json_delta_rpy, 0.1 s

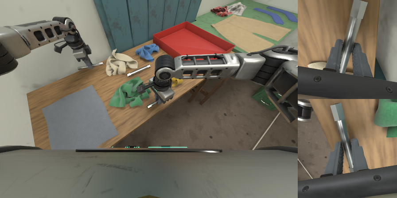R 348 -48 835, 0 1 -100, 83 55 1, 16. L 582 354 848, 0 0 -100, 95 31 0, 19. Base. Head 0 60. Camera 107 0 1266, 50 0 -87, 0 -100 0

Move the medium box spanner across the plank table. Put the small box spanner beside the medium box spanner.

{"right": {"position": {"x": 1.3, "y": -0.4, "z": 10.2}, "rotation": {"roll": 0.0, "pitch": 0.0, "yaw": -1.9}, "grip": 0.07}, "left": {"position": {"x": -5.3, "y": -10.7, "z": 12.3}, "rotation": {"roll": 0.1, "pitch": -0.1, "yaw": -1.3}, "grip": 0.09}}
